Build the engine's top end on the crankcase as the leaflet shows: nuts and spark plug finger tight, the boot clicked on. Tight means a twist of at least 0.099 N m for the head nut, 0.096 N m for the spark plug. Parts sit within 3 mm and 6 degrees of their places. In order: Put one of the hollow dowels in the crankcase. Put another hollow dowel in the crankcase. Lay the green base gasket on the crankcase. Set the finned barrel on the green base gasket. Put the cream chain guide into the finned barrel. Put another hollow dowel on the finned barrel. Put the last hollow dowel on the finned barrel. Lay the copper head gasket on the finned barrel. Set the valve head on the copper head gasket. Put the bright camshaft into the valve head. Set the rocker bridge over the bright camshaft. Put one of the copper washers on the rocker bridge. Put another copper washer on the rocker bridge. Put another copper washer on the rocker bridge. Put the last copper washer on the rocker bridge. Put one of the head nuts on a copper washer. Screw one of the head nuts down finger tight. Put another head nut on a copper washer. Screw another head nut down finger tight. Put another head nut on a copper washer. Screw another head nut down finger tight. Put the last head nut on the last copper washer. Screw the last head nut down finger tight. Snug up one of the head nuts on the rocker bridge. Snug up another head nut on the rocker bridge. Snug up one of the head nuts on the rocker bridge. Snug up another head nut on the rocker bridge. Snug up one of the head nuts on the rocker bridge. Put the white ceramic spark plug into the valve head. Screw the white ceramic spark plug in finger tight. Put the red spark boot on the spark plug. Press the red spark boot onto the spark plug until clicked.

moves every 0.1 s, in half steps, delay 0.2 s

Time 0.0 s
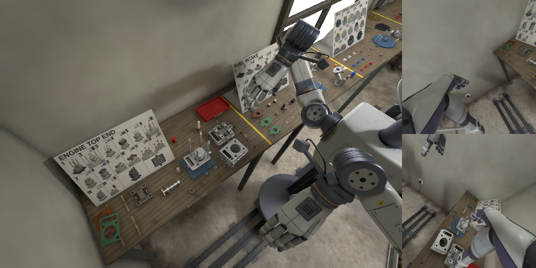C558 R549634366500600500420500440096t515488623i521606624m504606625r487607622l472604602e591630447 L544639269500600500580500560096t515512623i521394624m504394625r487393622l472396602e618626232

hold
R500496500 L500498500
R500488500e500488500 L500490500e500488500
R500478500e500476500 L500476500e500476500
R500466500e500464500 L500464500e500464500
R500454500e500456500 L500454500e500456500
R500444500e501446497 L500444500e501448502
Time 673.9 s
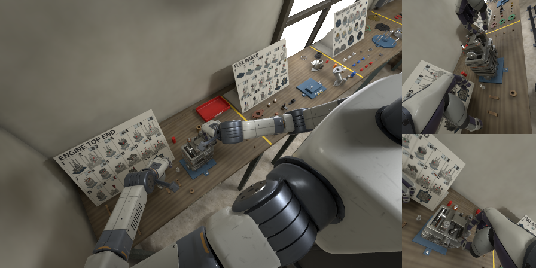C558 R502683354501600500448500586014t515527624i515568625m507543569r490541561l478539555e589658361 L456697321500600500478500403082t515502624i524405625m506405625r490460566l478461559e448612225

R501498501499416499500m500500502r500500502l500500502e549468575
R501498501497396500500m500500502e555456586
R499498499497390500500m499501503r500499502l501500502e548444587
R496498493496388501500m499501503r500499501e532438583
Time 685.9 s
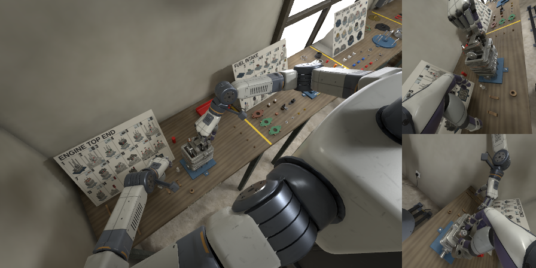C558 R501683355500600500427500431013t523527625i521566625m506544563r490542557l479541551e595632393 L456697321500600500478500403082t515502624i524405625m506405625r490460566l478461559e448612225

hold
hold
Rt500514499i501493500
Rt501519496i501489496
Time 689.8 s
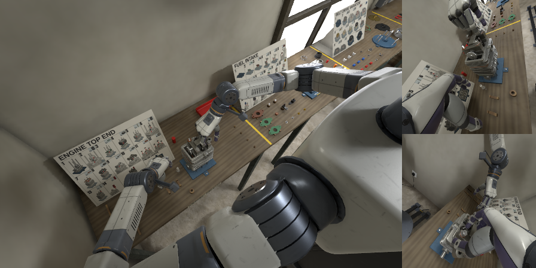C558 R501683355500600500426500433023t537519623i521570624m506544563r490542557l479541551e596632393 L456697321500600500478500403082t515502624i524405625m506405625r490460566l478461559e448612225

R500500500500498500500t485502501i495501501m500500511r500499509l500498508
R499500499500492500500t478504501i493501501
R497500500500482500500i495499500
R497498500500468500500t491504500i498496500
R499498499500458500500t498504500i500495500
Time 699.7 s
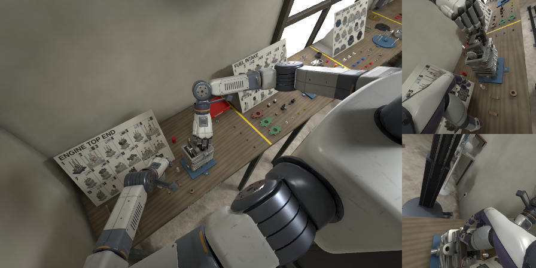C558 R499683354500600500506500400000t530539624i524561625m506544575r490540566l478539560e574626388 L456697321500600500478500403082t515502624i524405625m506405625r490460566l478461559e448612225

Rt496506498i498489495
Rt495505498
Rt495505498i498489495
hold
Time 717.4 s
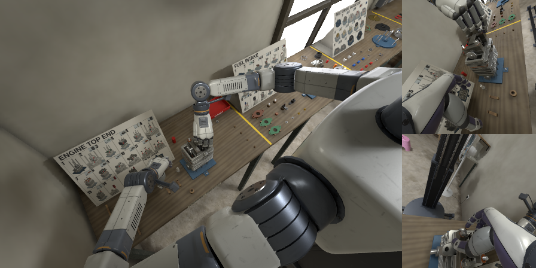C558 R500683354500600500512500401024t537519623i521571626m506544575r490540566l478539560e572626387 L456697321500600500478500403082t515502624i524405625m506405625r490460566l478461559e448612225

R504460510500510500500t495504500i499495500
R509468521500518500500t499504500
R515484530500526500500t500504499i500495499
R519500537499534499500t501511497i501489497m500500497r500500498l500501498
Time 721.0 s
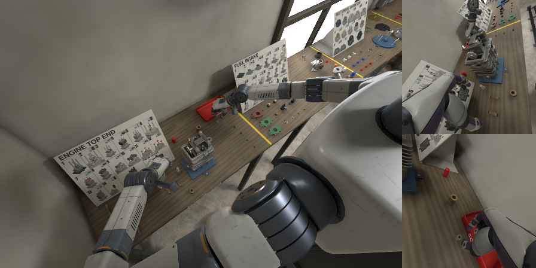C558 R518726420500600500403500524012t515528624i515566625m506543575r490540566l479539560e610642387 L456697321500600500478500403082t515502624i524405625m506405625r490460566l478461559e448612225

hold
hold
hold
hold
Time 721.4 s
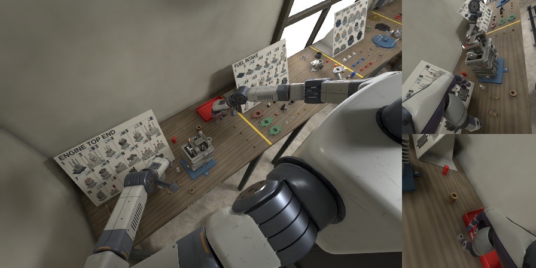C558 R518729420500600500404500526012t515528624i515566625m506543575r490540566l479539560e609643386 L456697321500600500478500403082t515502624i524405625m506405625r490460566l478461559e448612225

R500504500
R500508500
R499514499
R499516499
R500520500
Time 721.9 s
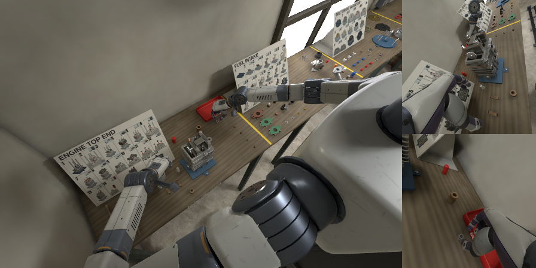C558 R518729420500600500404500526012t515528624i515566625m506543575r490540566l479539560e608643386 L456697321500600500478500403082t515502624i524405625m506405625r490460566l478461559e448612225

R500520500
R500520500
R499516499
R500512500
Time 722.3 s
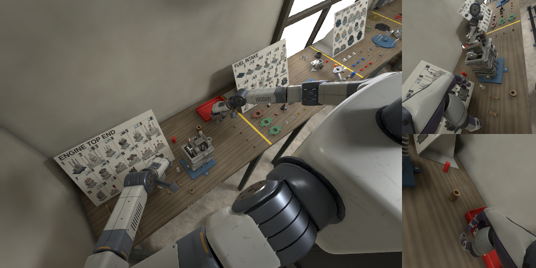C558 R518733420500600500404500526012t515528624i515566625m506543575r490540566l479539560e606644385 L456697321500600500478500403082t515502624i524405625m506405625r490460566l478461559e448612225

R503508500
R503506500
hold
hold
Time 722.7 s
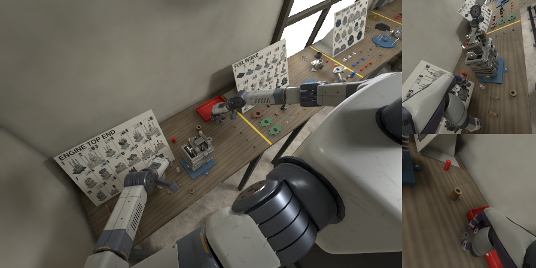C558 R518735420500600500404500526012t515528624i515566625m506543575r490540566l479539560e605645384 L456697321500600500478500403082t515502624i524405625m506405625r490460566l478461559e448612225

hold
Rt500504500i500496500
hold
Ri500496500
Rt500503500i500496500
Ri500496500
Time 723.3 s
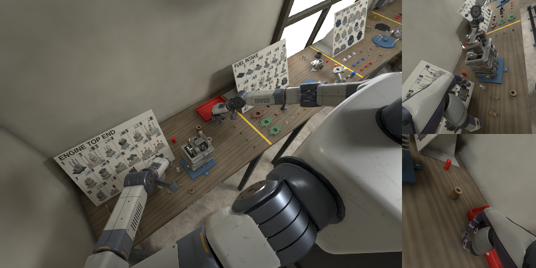C558 R518736420500600500404500526007t515531624i515562625m506543574r490540566l479539560e605645384 L456697321500600500478500403082t515502624i524405625m506405625r490460566l478461559e448612225

Rt500503500i500496500
Rt500503500i500495500
Rt501502499i501497499m500500499
Rt501508498i501492497m500500497r500500498l500500498
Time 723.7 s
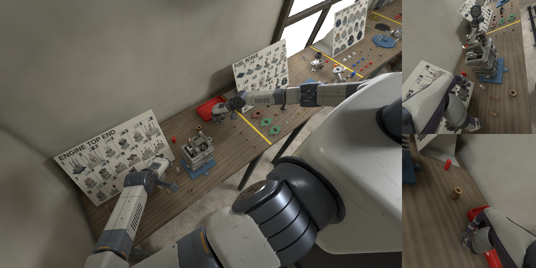C558 R518736420500600500404500526003t515533624i516559626m506543574r490540566l479539560e605645384 L456697321500600500478500403082t515502624i524405625m506405625r490460566l478461559e448612225

Rt501513496i502487495r500500497l501500497
Rt501513496m500500497
Rt501514495i502487495m500500497r500500497l501501497
Rm500500497r500500497
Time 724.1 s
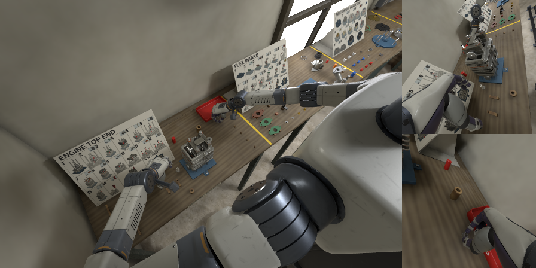C558 R518736420500600500404500526001t515534624i516557625m506544572r490541564l479539557e605645384 L456697321500600500478500403082t515502624i524405625m506405625r490460566l478461559e448612225

Rt502514496m500500497l500500498
Rt502513496m500500497r500500497l500500498
hold
R500498500m500500497r500501497l500501498
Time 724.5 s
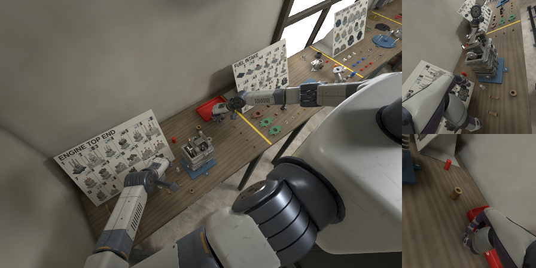C558 R518736420500600500404500526001t514535624i516557625m507544568r490540561l479540555e605645384 L456697321500600500478500403082t515502624i524405625m506405625r490460566l478461559e448612225

R500496500e504494507
R500490500m500500497l500501498
R499486501m500501498r499501498
R500482503
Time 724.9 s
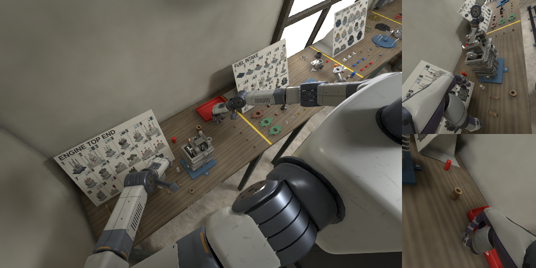C558 R518735419500600500404500526001t515534624i516557625m507544565r490541558l479541552e605645384 L456697321500600500478500403082t515502624i524405625m506405625r490460566l478461559e448612225

R499482501
R499486501
hold
hold
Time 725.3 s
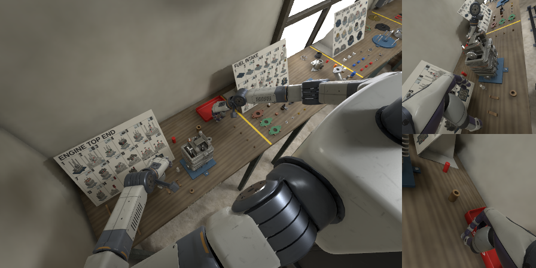C558 R518732420500600500404500526000t515538623i517551623m507545563r490542556l479541551e607644386 L456697321500600500478500403082t515502624i524405625m506405625r490460566l478461559e448612225

hold
R501504499
R501508499
R500512500
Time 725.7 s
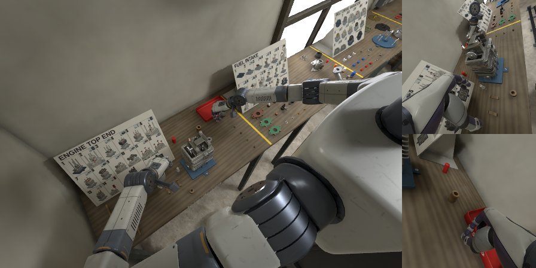C558 R518731420500600500404500526000t515538623i517551623m507545563r490542556l479541551e607644386 L456697321500600500478500403082t515502624i524405625m506405625r490460566l478461559e448612225

R499514501
R497512500
R499508499
R499504499
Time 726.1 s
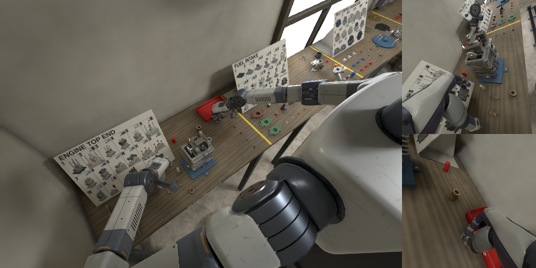C558 R518734420500600500404500526000t515538623i517551623m507545563r490542556l479541551e606644385 L456697321499600500478500403082t515502624i524405625m506405625r490460566l478461559e448612225

R500504500
hold
hold
Ri501494498m500500499r500501500l500501500
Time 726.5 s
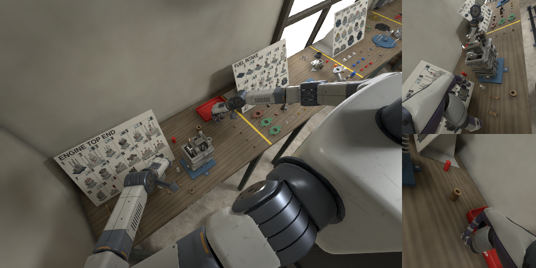C558 R518735420500600500404500526000t514538623i517551623m507545563r490542556l479541551e605645385 L456697321500600500478500403082t515502624i524405625m506405625r490460566l478461559e448612225

Rt501505498i500499499m500500502r500500501l500500501
Rt501496501i499508502m500500504r500499506l501498505
Rt501490501i498515502m500499510
Rt501488502i498515503l501498506
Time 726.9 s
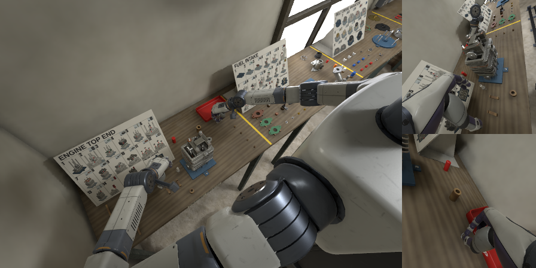C558 R518735420500600500404500526000t514538623i517551623m507545564r490542557l478541552e605645385 L456697321500600500478500403082t515502624i524405625m506405625r490460566l478461559e448612225

Rt501489501i499509501r500500502
Rt500495500m499500502r500500502l500500503
Rt500499500r500500502
Rt500502500r500500502
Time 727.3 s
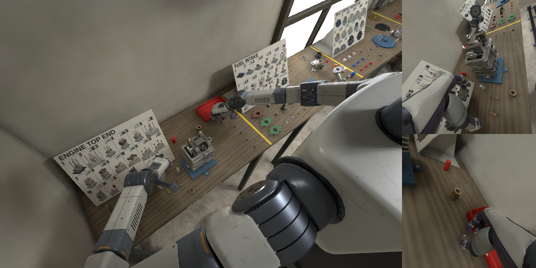C558 R518735420500600500404500526013t515527625i515566626m507544573r490541562l479539558e605645385 L456697321500600500478500403082t515502624i524405625m506405625r490460566l478461559e448612225

Rr500500502
hold
Rr500499501
hold
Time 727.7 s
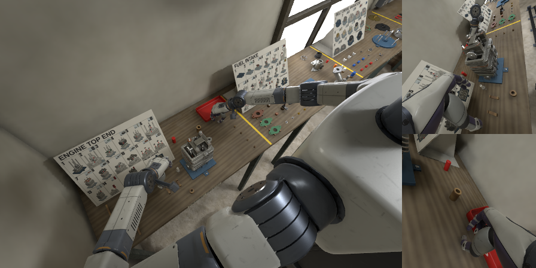C558 R518735420500600500404500526013t515527624i515566625m506544574r490541565l479539559e605645385 L456697321500600500478500403082t515502624i524405625m506405625r490460566l478461559e448612225

hold
hold
R499500501
hold
R496500501
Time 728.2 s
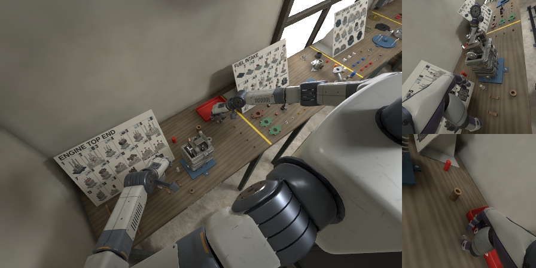C558 R518735420500600500404500526013t516527624i515566625m506544574r490540566l479539559e605645385 L456697321500600500478500403082t515502624i524405625m506405625r490460566l478461559e448612225

hold
hold
R497498500
hold
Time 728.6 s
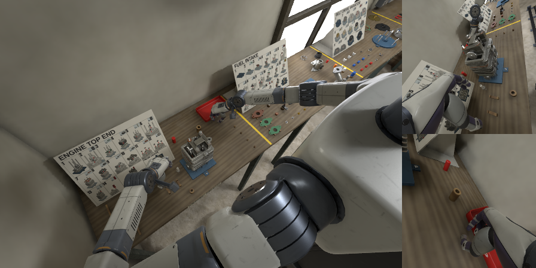C558 R517735420500600500404500526013t516527624i515566625m506544574r490540566l479539559e604645385 L456697321500600500478500403082t515502624i524405625m506405625r490460566l478461559e448612225

hold
hold
R499500501
hold
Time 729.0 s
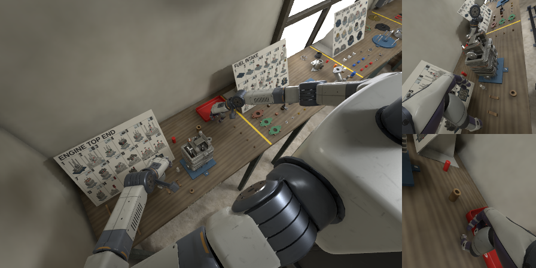C558 R517735420500600500404500526013t516527624i515566625m506544574r490540566l479539559e604645385 L456697321500600500478500403082t515502624i524405625m506405625r490460566l478461559e448612225

R496498501
R496498501
R493498501
hold
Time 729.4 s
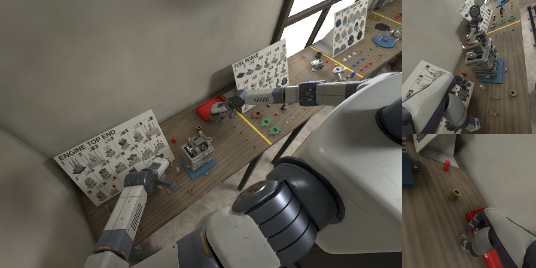C558 R516734420500600500404500526013t516527624i515566625m506544574r490540566l479539559e603645385 L456697321500600500478500403082t515502624i524405625m506405625r490460566l478461559e448612225

R497498500
R499498501
Rt499500500
hold
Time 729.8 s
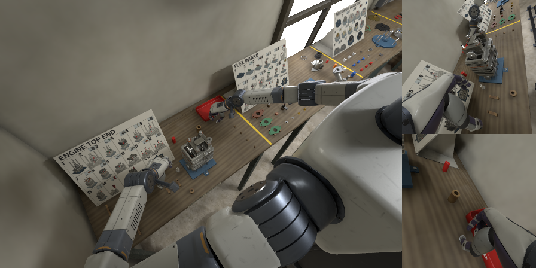C558 R516734420500600500404500526013t515527624i515566625m506544574r490540566l479539559e603644385 L456697321500600500478500403082t515502624i524405625m506405625r490460566l478461559e448612225

hold
R500498500
R500496500
R499494501
R499494501
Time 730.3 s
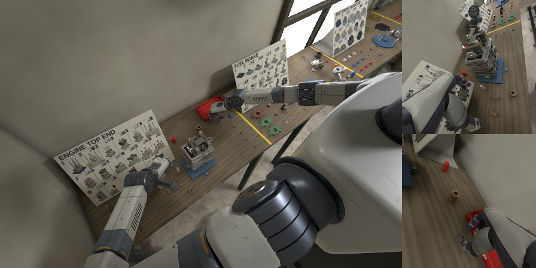C558 R515734420500600500404500526013t515527624i515566625m506544574r490540566l479539559e603644385 L456697321500600500478500403082t515502624i524405625m506405625r490460566l478461559e448612225

hold
R500496500
R499494499
R499494499
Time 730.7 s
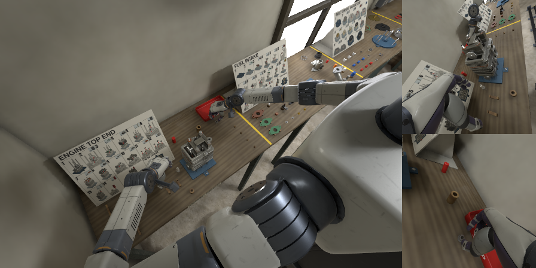C558 R515733421500600500404500526013t515527624i515566625m506544574r490540566l479539559e603644385 L456697321500600500478500403082t515502624i524405625m506405625r490460566l478461559e448612225

R500496500
hold
hold
hold
R501500499500492500500
